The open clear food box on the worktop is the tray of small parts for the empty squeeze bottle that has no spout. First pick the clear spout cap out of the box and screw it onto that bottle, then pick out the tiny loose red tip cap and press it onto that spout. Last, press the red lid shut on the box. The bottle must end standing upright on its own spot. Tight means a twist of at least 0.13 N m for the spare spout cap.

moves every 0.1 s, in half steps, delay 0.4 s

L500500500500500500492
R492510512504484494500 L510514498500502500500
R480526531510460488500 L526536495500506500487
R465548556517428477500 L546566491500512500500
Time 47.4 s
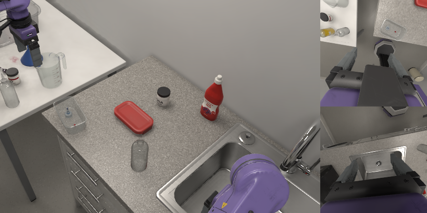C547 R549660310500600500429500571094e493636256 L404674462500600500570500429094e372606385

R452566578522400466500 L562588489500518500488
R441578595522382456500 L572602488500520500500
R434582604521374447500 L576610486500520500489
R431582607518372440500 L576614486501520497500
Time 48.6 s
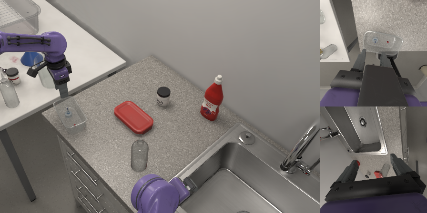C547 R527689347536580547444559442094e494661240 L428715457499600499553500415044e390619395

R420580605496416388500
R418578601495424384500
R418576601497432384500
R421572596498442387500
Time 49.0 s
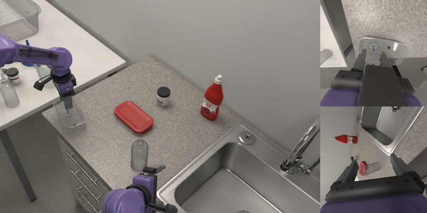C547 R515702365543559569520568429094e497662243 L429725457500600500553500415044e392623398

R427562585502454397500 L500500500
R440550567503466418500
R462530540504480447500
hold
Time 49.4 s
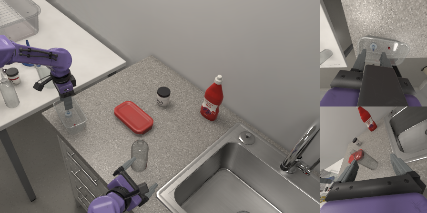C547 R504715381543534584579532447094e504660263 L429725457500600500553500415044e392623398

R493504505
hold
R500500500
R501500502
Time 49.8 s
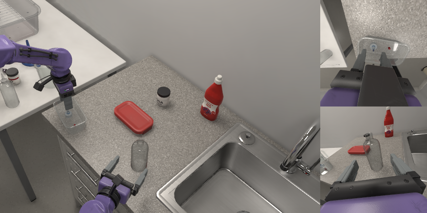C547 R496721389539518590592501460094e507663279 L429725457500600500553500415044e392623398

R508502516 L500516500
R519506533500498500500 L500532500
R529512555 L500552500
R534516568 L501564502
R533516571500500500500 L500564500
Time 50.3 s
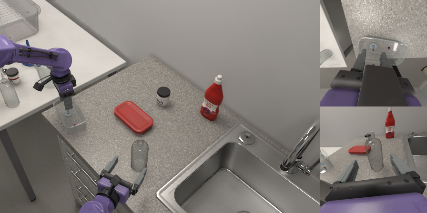C547 R496721389539518590592500460094e507663279 L429725457500600500553500415044e392623398

R528516564 L500558500
R522512552 L499544498
R517510539 L499534498e513520506
R509506524 L499522498
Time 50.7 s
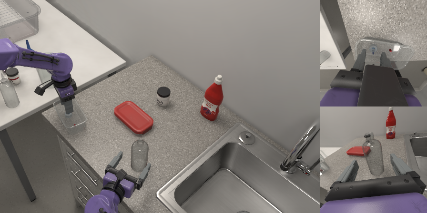C547 R501723398538517591592500461094e507664287 L429733457500600500553500415044e395627401

R505504513
hold
hold
hold
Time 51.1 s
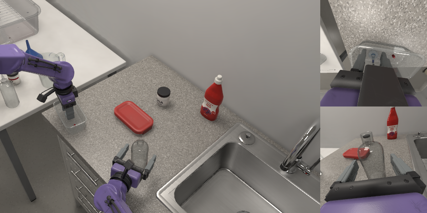C547 R504725406539517591592500461094e506666293 L429741457500600500553500415044e397631403

R500498500500500500460 L498500501500500500460
R500500500500500500460 L500500500500500500460
R500500500500500500460 L500500500500500500490
R500500500500500500490 L500498500500500500490
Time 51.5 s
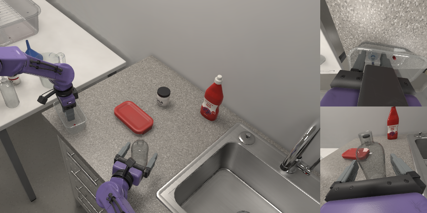C547 R505726407539517591592500461094e506666294 L429742457500600500553500415044e397631403

R500500500500500500490 L500498500500500500490
R500500500500500500490
hold
hold
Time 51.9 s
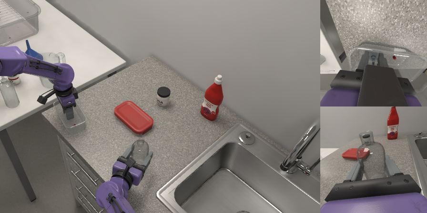C547 R505725408539517591592500461060e506666294 L429742457500600500553500415028e397631403

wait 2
R491484504 L500476500
R478470508 L499448498
R455466517 L503408497502498499500
R434478523 L507382491500490500500
R419490528 L525372476500472500500
R416498532 L545376460498452501500e477452451
R424508531 L566392443498430501500e478460457
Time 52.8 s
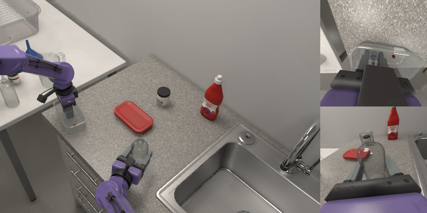C547 R503723408539517591592500461060e505664295 L429737457500600500553500415028e395627401

R436518524 L581406431498414501500e478468470
R457524516 L591416423500404500500e485478476
R478526508 L596422419499398498500e489484483
R493518503 L601430415499394498500e498494488
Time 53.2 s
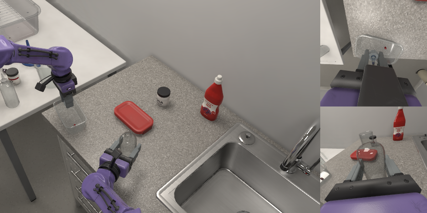C547 R491721413539517591592500461060e503663304 L433717453500600500566500425028e391619392

L602438413499392498500e506502493
L605452409497388499500e518514497
L607466409497384499500e530522500
L609482408499382498500e539534502
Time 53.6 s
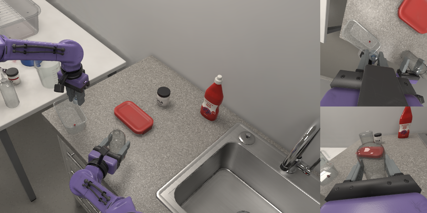C547 R484725416539517591592500461060e501666310 L447704441500600501595500469028e389616388

L609494408499384498500e546542504
L599506416499394498500e548548503
L584514428499408498500e548548501
L558526450499436498500e536540504
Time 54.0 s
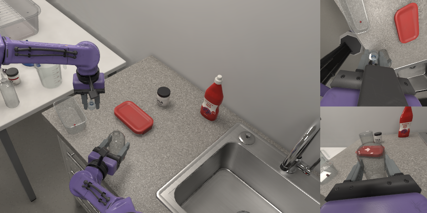C547 R484725416539517591592500461060e501666310 L464696426500600500595500530028e394619388

L533534473499462498500e523528504
L513530489e510516505
Le505506502
hold
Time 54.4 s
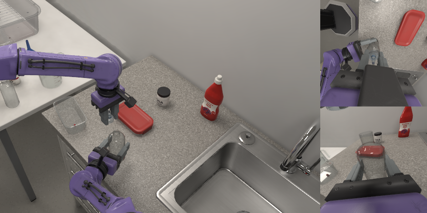C547 R484725416539517591592500461060e501666310 L479697413500600500564500577028e401627388

hold
L500500500
hold
L500504500500500500506
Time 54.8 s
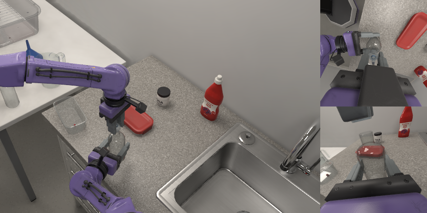C547 R484725416539517591592500461060e501666310 L482701410500600500555500584028e402629389

L501510502
L501518502
L501522502
L500524500
L500524500
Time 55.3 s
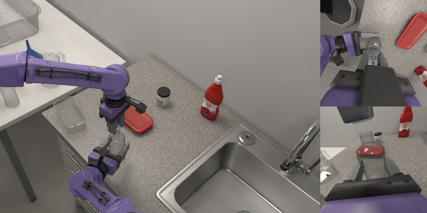C547 R484725416539517591592500461060e501666310 L482701410500600500555500584028e403629388

L500520500
hold
hold
hold
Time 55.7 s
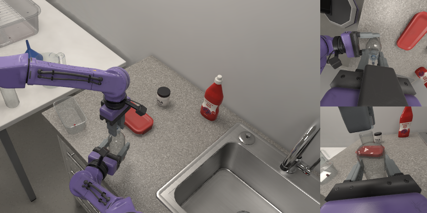C547 R484725416539517591592500461060e501666310 L482705411500600500555500584029e403630389

L500502500500526500500
L500502500500554500500
L500502500500590500500
L500502500500616500500
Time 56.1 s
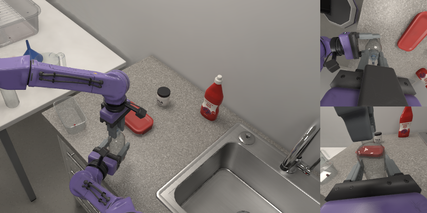C547 R484725416539517591592500461060e501666310 L482707411500600500555500584029e404630389

L500502500500632500500e489510538
L500502500500638500500
L498504501500638500500
L498504501500638500500
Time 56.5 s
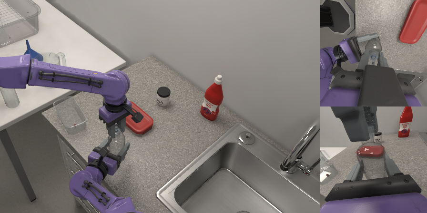C547 R484725416539517591592500461060e501666310 L482707410500600500583500556029e403631391

L498502501501638502500e491518540
L501502502501640502500
L501504502501640502500
L499504503500640500500
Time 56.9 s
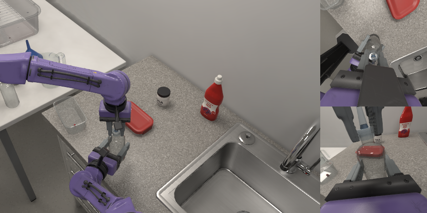C547 R484725416539517591592500461060e501666310 L482707410501600500598499482029e401632397

L499504503500640500500
L499504503502640499500e492526535
L501504502503640501500
L501504502501638502500
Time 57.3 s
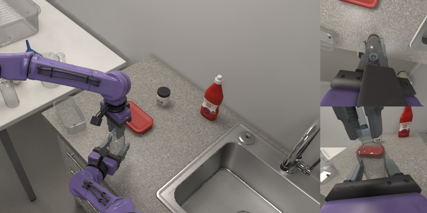C547 R484725416539517591592500461060e501666310 L482707410500600500557500418029e400636403

L501504502501638502500e495534527
L501504502500638500500
L501504502502640499500
L501504502500640500500
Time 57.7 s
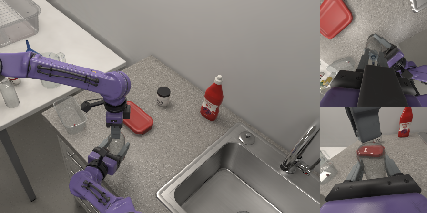C547 R484725416539517591592500461060e501666310 L482707410500600500483500401029e399640408

L501504502502640499500e498532522
L501504502502640499500
L501504502502640499500e500538522
L501504502500640500500
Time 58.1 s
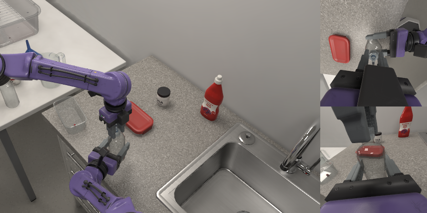C547 R484725416539517591592500461060e501666310 L482707411500600500419500442029e398645412

L501504502500638500500
L501504502500638500500e501538515
L500504500500638500500
L500504500500638500500
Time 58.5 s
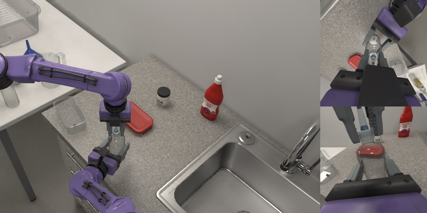C547 R484725416539517591592500461060e501666310 L482707411500600500401500516029e398650415

L500504500500622500500
L500504500500602500500e500526506
L500504500500566500500
hold
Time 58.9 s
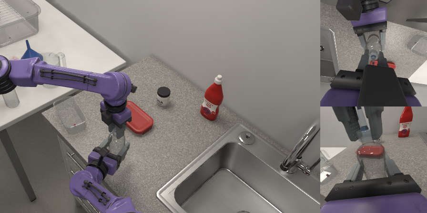C547 R484725416539517591592500461060e501666310 L482707411500600500441500581029e398655417

hold
hold
hold
L500502500500500500515
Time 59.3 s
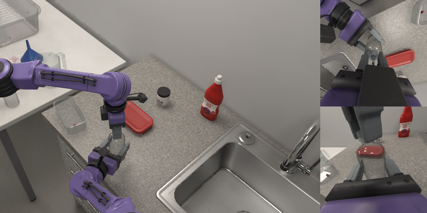C547 R484725416539517591592500461060e501667310 L482707411500600500483500598029e398659418

L500502500500500500513
hold
L500500500
L500500500500496500500
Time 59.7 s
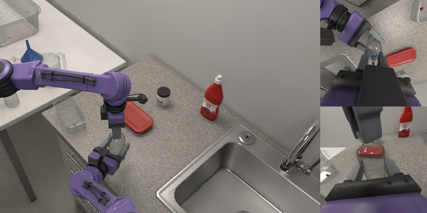C547 R484725416539517591592500461060e501667310 L482708411500600500484500599044e398659418

L500500500500474500500
L502498499500448500500
L500498500500416500500e500482496
L500498500500392500500
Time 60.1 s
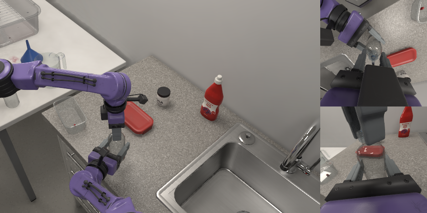C547 R484725416539517591592500461060e501666310 L482708411500600500484500599042e398659418

L500498500500378500500
L500500500500372500500e499474492
L500498500500370500500
L501500502500370500500
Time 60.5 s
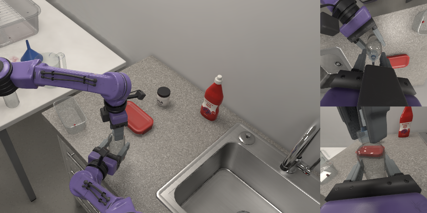C547 R484725416539517591592500461060e501666310 L482707411500600500448500585042e398656417

L498500501500370500500
L499500503500370500500e499468485
L500498500500368500500
L500500500500368500500
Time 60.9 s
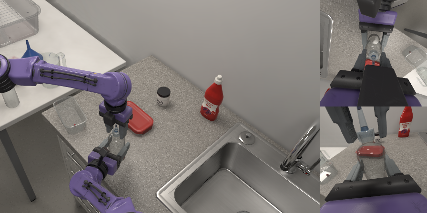C547 R484725416539517591592500461060e501666310 L482708411500600500405500530042e398651416

L500498500500368500500e502474482
L498500501500370500500
L498500501500370500500
L500500500499372498500
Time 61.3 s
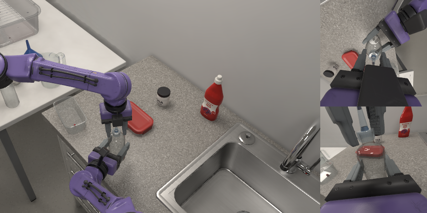C547 R484725416539517591592500461060e501666310 L482708411500600500409500458042e398646413

L500498500500386500500
L500498500500406500496e503482484
L500498500500440500500
L500500500500468500496
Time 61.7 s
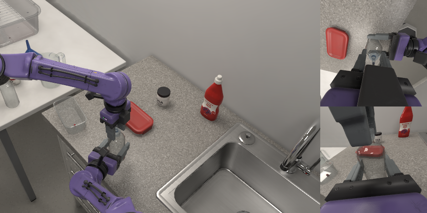C547 R484725416539517591592500461060e501666310 L482708411500600500460500408042e399641410

hold
L500500500500498500496
hold
L500500500500500500496
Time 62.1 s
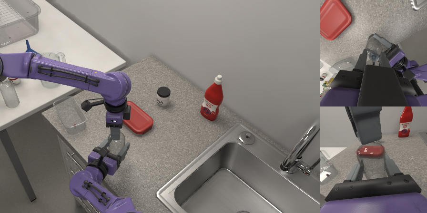C547 R484725416539517591592500461060e501666310 L482707411500600500502500400033e399639407

hold
L498500501500500500496
hold
hold
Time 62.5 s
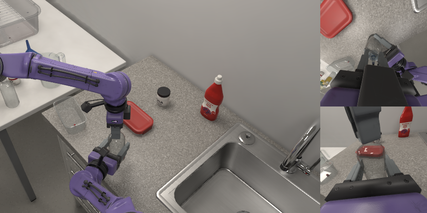C547 R484725416539517591592500461060e501666310 L482707411500600500503500400028e399639407

hold
L501500502500526500500
L501502502500554500500
L501502502500590500500
L501502502500612500500e496526523
L501502502500628500500
L501502502500634500500
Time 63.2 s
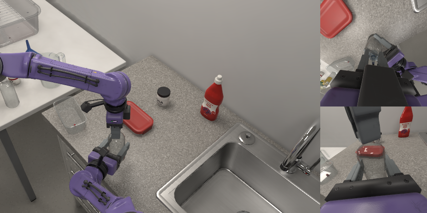C547 R484725416539517591592500461060e501666310 L482707411500600500497500400028e399639408

L501502502500636500500e496534523
L501502502500636500500
L500502500502636499500
L501502502502636499500e498532518
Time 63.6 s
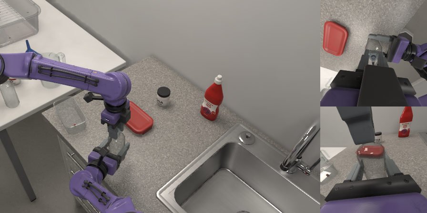C547 R484725416539517591592500461060e501666310 L482708411500600500440500420028e399643411

L500502500500636500500
L500502500500636500500
L500502500500636500500e501536515
L500502500500632500500
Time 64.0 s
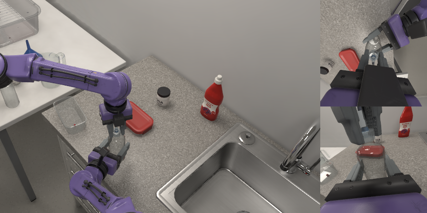C547 R484725416539517591592500461060e501666310 L482708411500600500401500484028e398648415

L500502500500620500500
L500502500500600500500
L499502498500566500500e502522506
hold
